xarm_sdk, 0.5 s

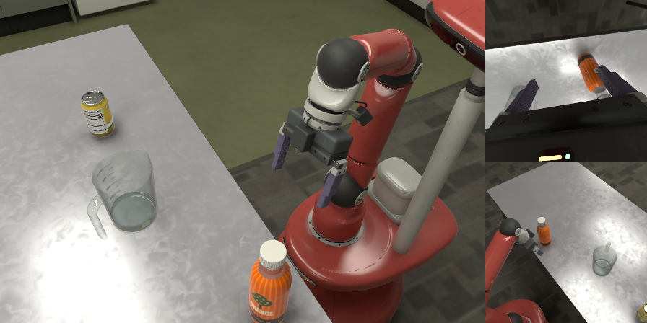R 340 152 946, 31 12 -94, -16 98 7, 110. Camera 668 559 1540, -32 -61 -73, -89 46 0
arm.set_servo_cartesian([340.1, 151.6, 946.4, 175.7, 19.1, -172.1])
arm.set_gripper_position(850)

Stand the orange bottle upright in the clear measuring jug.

arm.set_servo_cartesian([367.9, 182.5, 953.5, 174.0, 39.6, -164.7])
